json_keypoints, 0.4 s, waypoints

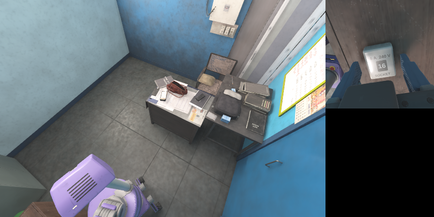R 507 -397 32, 0 0 -100, 34 -94 0, 75. Base. Camera 212 310 1566, -44 34 -83, 64 77 -2
{"arm": {"points": [507.1, -397.3, 151.8, 490.8, -352.6, 31.9, 522.8, -442.0, 31.8]}, "base": [0.0, 0.0, 0.000]}

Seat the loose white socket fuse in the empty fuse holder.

{"arm": {"points": [507.5, -396.4, 138.3, 492.9, -356.2, 18.2, 521.8, -437.2, 18.4]}, "base": [0.1, 0.0, 0.000]}
